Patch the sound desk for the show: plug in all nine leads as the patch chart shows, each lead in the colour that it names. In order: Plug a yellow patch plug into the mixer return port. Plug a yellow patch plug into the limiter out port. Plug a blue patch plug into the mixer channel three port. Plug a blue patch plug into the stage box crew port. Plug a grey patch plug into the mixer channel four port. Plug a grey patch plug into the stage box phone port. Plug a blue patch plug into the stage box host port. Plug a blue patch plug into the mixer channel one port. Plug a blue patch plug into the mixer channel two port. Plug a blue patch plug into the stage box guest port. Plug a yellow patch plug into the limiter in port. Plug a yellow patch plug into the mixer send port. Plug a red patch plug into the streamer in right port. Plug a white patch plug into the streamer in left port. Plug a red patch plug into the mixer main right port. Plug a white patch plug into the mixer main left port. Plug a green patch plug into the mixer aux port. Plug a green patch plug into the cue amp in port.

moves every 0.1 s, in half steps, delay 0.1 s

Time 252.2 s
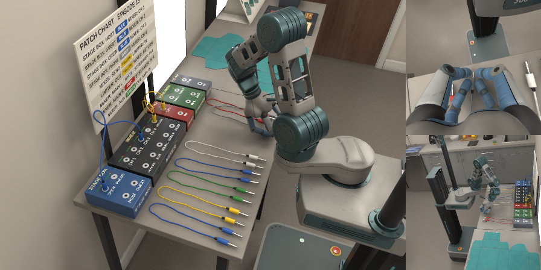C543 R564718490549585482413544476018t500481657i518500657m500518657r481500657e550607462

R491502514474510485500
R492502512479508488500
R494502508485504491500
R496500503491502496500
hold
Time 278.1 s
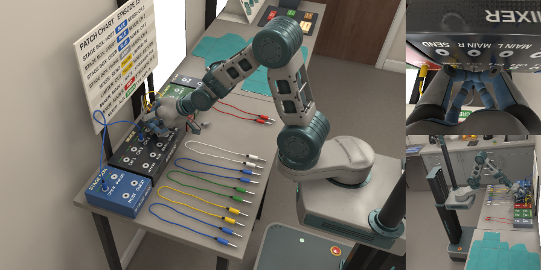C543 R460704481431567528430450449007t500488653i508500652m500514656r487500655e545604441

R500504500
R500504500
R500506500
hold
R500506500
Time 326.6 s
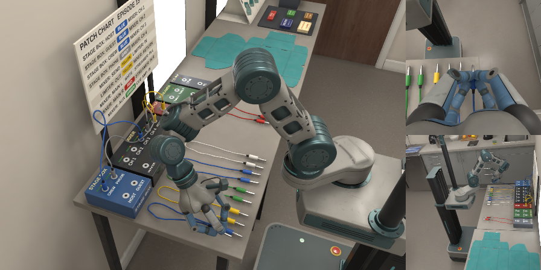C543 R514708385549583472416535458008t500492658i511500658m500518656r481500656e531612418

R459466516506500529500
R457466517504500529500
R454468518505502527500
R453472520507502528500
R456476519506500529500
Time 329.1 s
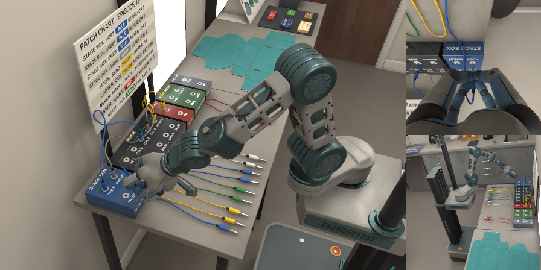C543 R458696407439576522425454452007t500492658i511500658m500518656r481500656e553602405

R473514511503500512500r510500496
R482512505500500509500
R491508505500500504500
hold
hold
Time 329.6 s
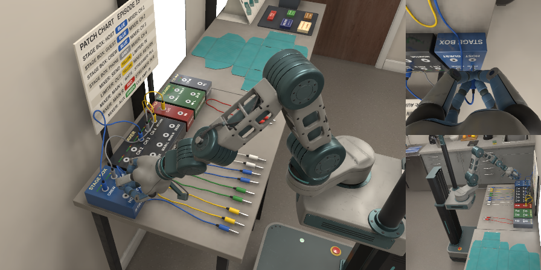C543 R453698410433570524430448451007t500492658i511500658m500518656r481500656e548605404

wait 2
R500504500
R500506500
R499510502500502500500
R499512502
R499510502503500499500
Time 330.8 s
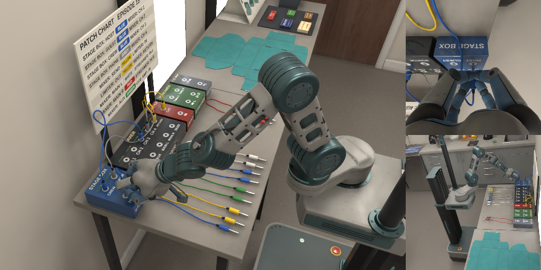C543 R452702410433570525429449451007t500492658i511500658m500518656r481500656e545606403

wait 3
R500502500
R500506500
R500506500
R502506501
R502508501
R500510500
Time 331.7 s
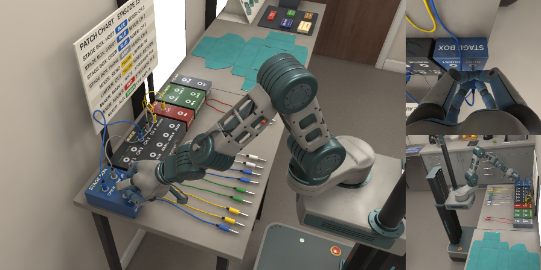C543 R452703410433570525429449451007t500492658i511500658m500518656r481500656e544606402

R500510500
R500510500
R500510500
R500510500
hold
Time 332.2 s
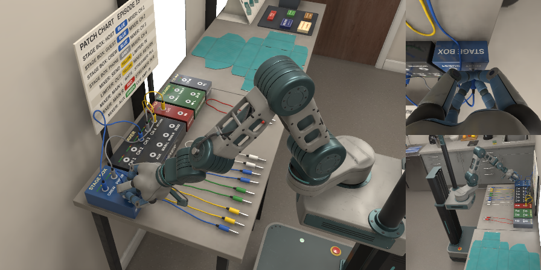C543 R452705410433570525429449451007t500492658i511500658m500518656r481500656e543607402

R500500500
hold
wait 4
Rt500507496i488500493m500491496r509500496
Rt500500498i495500496m500495498r505500498
Rt500491499i506500498m500501500r499500500
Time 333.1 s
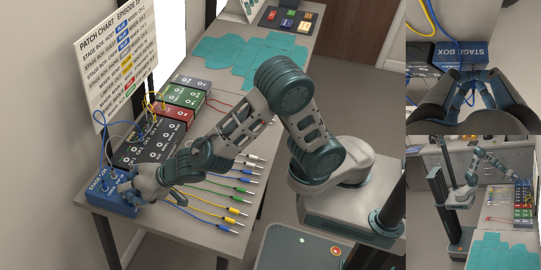C543 R452705410433570525429449451008t500492658i511500658m500518656r481500656e543607402

Rt500487500i511500500m500503501r497500501
Rm500503501
Rm500503501r498500501
hold
hold
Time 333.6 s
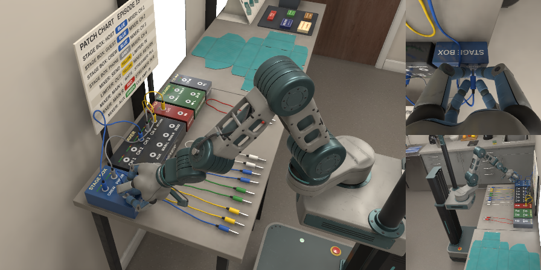C543 R453705410433570525429449451024t500479657i521500658m500521657r479500657e543607402

R499494502
R499480502m500499500
R497470501
R495474502
R494484504
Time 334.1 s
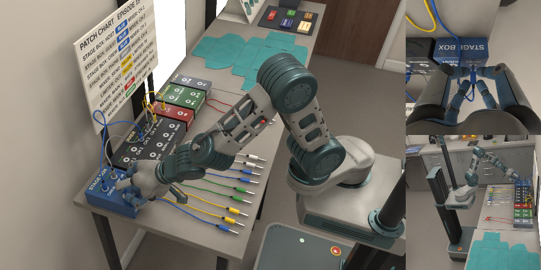C543 R452702410433570525429449451025t500478657i522500658m500522658r478500658e545606403

R496494503r501500500
hold
hold
Rt500505500i494500500m500494500r506500500
hold
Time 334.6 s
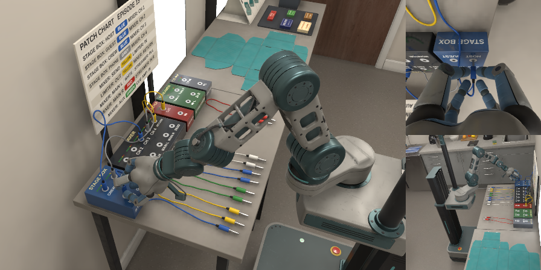C543 R451700411433570525429449451024t500478657i522500658m500521658r479500658e546605404

Rt500505500i494500500m500494500r506500500
Rt500505500i494500500m500494500r506500500
Rt500505500i494500499m500499499r501500499
Rt500505500i494500500
Rt500505500i494500500m500500499
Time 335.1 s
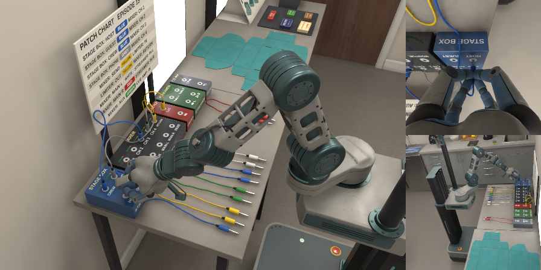C543 R451699411433570525429449451010t500487658i512500658m500516658r484500658e546605404

Rt500505500i497500500
Rt500502498i496500497m500496498r504500498
Rt500505497i492500495m500491496r509500496
Rr509500496
Rt500505497i491500495m500490496r510500496
Rt500506496i490500494m500490495r511500495
R500502500i488500494m500488495r512500495
R500508500t500507497i488500494m500487494r513500494
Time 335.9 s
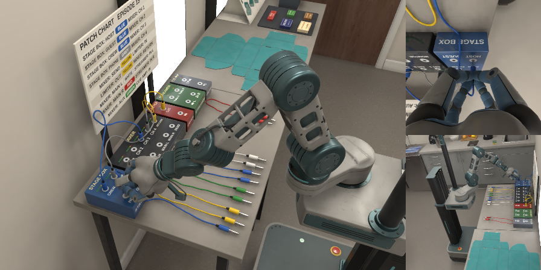C543 R451700411433570525429449451005t500491656i509500657m500515657r485500657e546605404

R500512500t500507497i487500493m500486493r514500493
R502516501t500508496i486500492m500485492r515500492
R500516500
R500514500i485500492r515500492
R499514502
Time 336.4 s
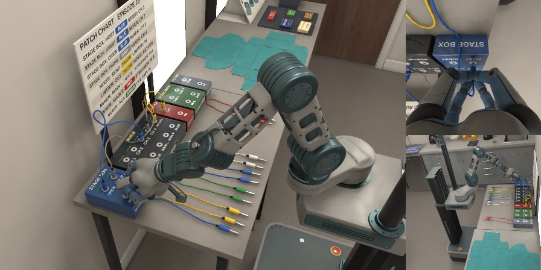C543 R451701411432569525429449451004t500491656i509500657m500514657r486500657e545606403

R499516502
R500518500t500505498i491500495m500490495r510500495
R500518500t500503498i493500496m500493496r507500496
R499520502
R499516502m500492496
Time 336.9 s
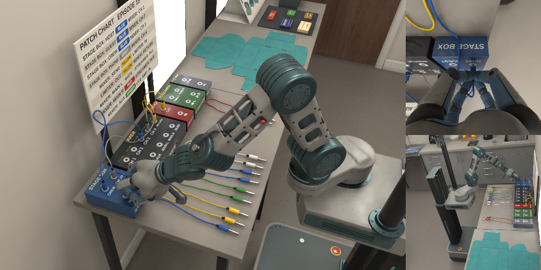C543 R451703411432569525430449451005t500491656i509500657m500515657r485500657e544607403

R500516500
R500518500r508500497
R499518502
R499516502
R500516500
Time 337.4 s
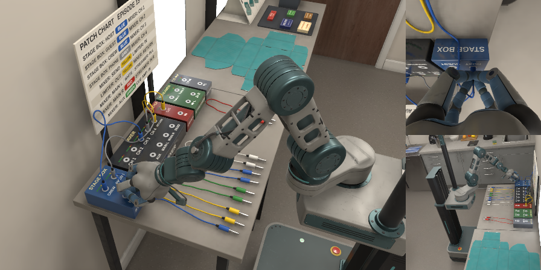C543 R452704411432569525430449451005t500491656i509500657m500515657r485500657e543607402

R500518500
R500518500
R500520500
R500522500
hold
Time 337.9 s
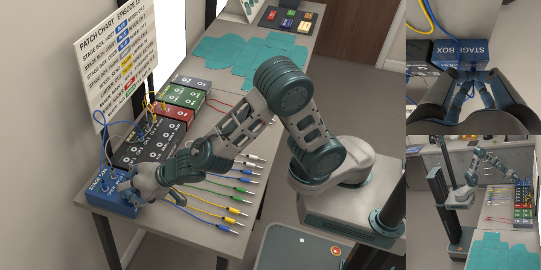C543 R452705411432569525430448451005t500491656i508500657m500515657r485500657e542608402

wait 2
R500518500
R500514500
R499508502
R499506502499500497500
R500506500
hold
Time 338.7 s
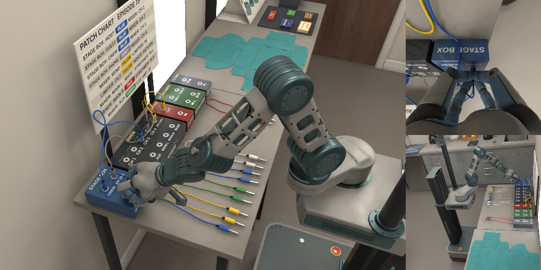C543 R452705411432569525430448451005t500491656i509500657m500515657r485500657e543607402

hold
R500504500
R500500500
R499498502
R499496502
R500494500t500505498i492500496m500491496r509500496
R500492500i490500495m500490495r510500495
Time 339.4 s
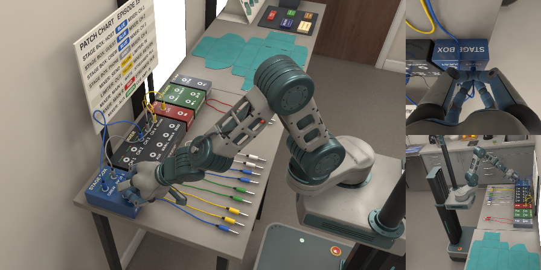C543 R452704411433570525429449451005t500491656i509500657m500515657r485500657e543607403

Rt500506497m500489494r511500494
R498492499
Rm500490495
Ri489500494m500489495r511500494
Rt500507497i487500493m500488494r513500494
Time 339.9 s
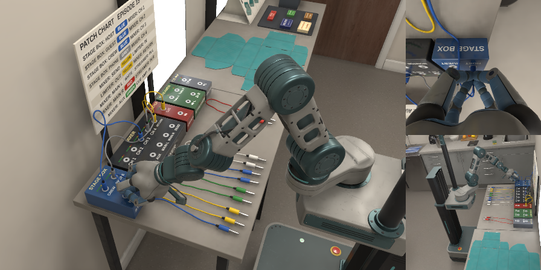C543 R452704411433570525429449451004t500491656i509500657m500514657r486500657e543607403

Rt500508496i486500492m500486493r514500493
Ri485500491m500486492r515500492
Rt500506496i488500493m500488493r512500493
Rt500496499i500500497m500498497r502500497
Rt500486501i513500500m500509500r491500500
Rt500483502i517500501m500513501r488500501
R502498501m500513501r487500501
Rm500507501r493500501
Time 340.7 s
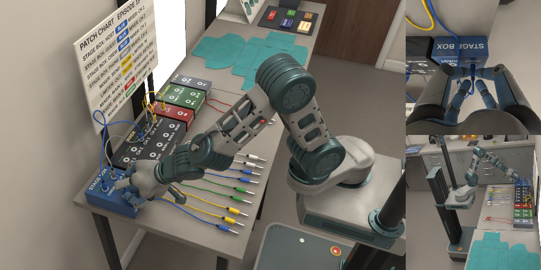C543 R451703411432569525429449451030t500475658i523500657m500524657r476500658e544606403

hold
hold
R503500499i501500500
R505498498r501500500
R515490496499500497500
R529476489498500495500
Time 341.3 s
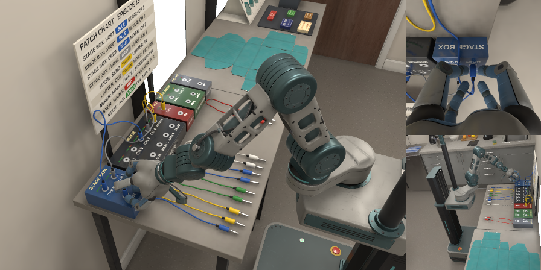C543 R452702410433570525429449451035t500473658i526500658m500527658r473500658e544606403

R545462484497500492500
R561452478498500490500
R566456476495500487500
R561472478492500483500
R550488484489500477500
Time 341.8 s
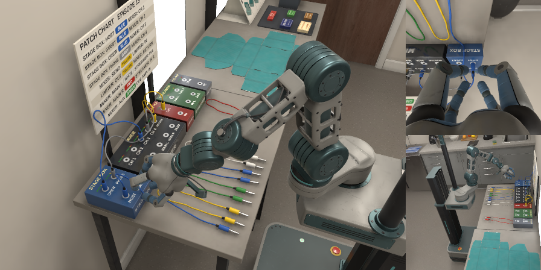C543 R467692405439576522425453453035t500473658i526500658m500527658r474500658e559600405

R542498486484498473500
R540498490480498471500
R539500492480498471500
R537500493480498471500
R534500494480498471500
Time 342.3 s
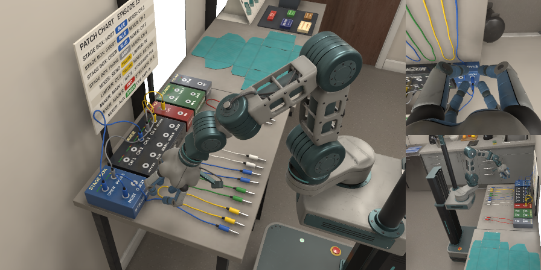C543 R479692401459591508416466458035t500473658i526500658m500527658r474500658e566598411

R532500497481500469500
R532500497481498469500
R533500496480498471500
R532500497480498471500
R532502497481498469500
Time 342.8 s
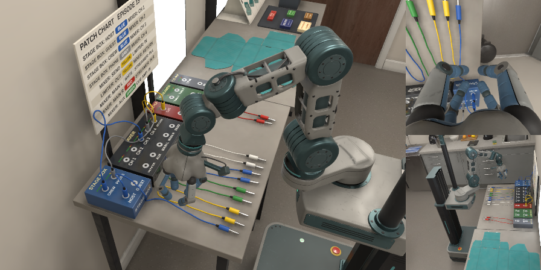C543 R489692399484598492410482461035t500473658i526500658m500527658r474500658e564598417

R533502496481498469500
R533502496481500469500
R537506495487500467500
R537512495489500466500
R537518493490500464500
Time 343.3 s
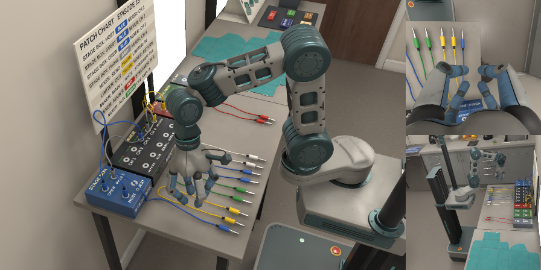C543 R499693397512597478408503462035t500473658i526500658m500527658r474500658e555600421

R538524494492498465500
R537530495494498466500
R538534494494500466500
R538540494492500465500
R538542494494500466500
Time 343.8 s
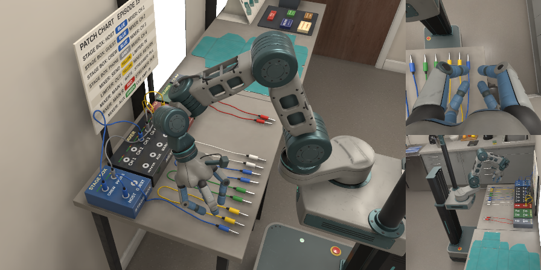C543 R512701395545585472414532460035t500473658i526500658m500527658r474500658e537607424

R538544494494500466500
R534540494496498471500
R526532497497498479500
R517518497498500486500
R507506499
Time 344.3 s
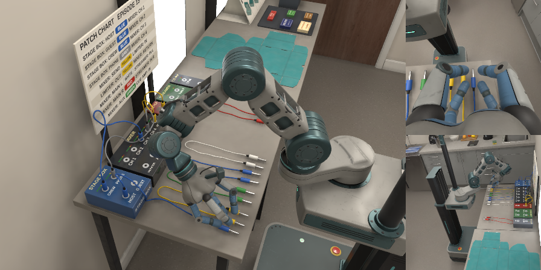C543 R520710394563572470424549458035t500473658i526500658m500527658r474500658e525616425

hold
R500500500
hold
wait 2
R500502500
R498506499t500501500i499500500m500499500
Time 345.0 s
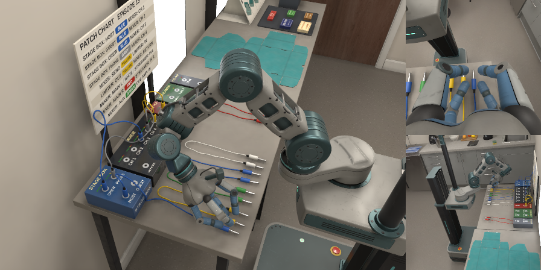C543 R520710393564571470424550458035t500473658i526500658m500527658r474500658e524617426

R497510501500498500500
R497510501r501500500
R496510500m500499500
R496510500t500501500i499500500m500499500
R498510499
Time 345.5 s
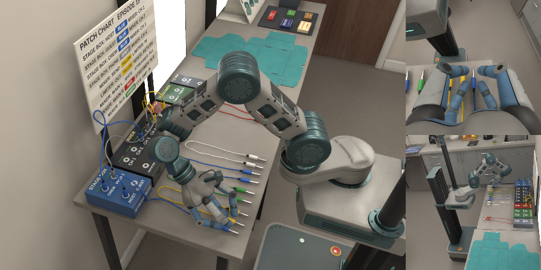C543 R519712393564571470425550457033t500474658i526500658m500526658r475500658e523619426

R498510499500498500500m500499500r501500500
R498510499
R497510501t500501500i499500500m500499500
R499510502m500499500
R500510500
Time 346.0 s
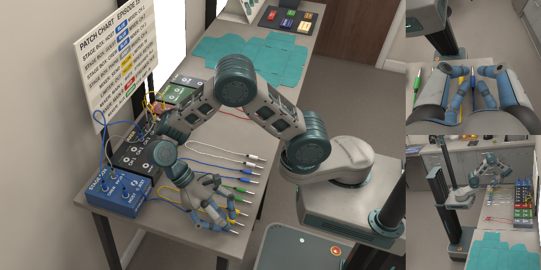C543 R519715393564571471425550457031t500475658i525500658m500525658r476500658e521621425

R500508500500498500500
R500508500
R500508500
R500508500
R500506500
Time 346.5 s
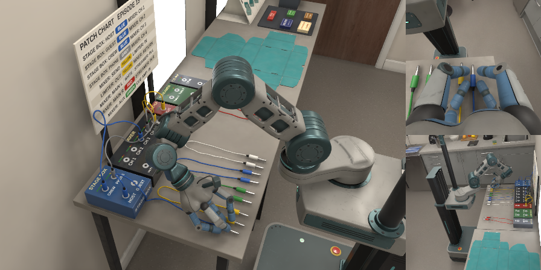C543 R519718393565571471426550456029t500476658i524500658m500524658r476500658e520622425

R500506500
R500506500
R500506500
R500504500
R500500500
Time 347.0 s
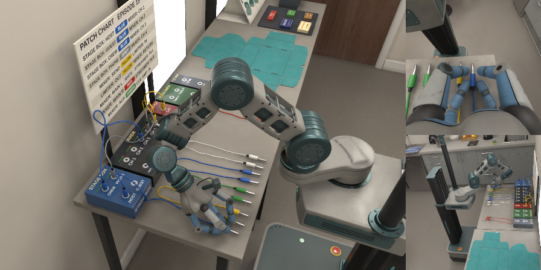C543 R519720393565571471426550456029t500476658i524500658m500524657r476500658e519623425

hold
hold
hold
hold
hold
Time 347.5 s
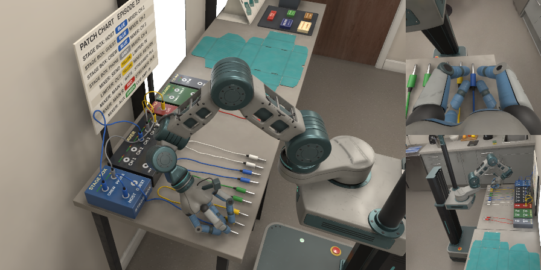C543 R518720393565571471426550456029t500476658i524500658m500523657r476500657e519623425

hold
R500502500t500506500i495500500m500495500r505500500
R500504500
R500504500t500506500i495500500m500495500r505500500
Rt500506500i495500500m500501500r499500500
Rt500506500i495500500m500501500r499500500
